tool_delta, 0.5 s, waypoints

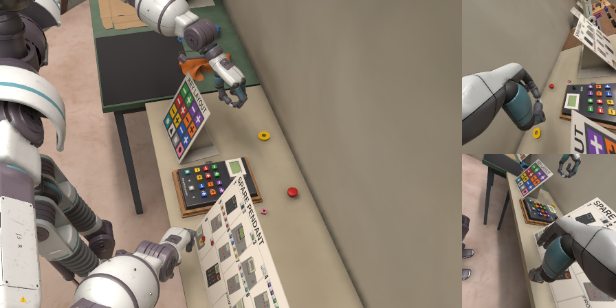R -136 1217 699, 2 100 6, 37 -6 93, 70, tips 21 13 153, 30 103 155, 6 104 155. L 25 1081 1198, 15 97 -18, -76 23 60, 4, tips 24 -39 133, 27 -71 136, 9 -56 79. Base. Camera 2094, 1 74 67, 100 -1 0

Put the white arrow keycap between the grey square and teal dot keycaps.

R500500500t500500500i500500500m500500500 L597478514498491459496t502490496i502509495m500500500 B500500500
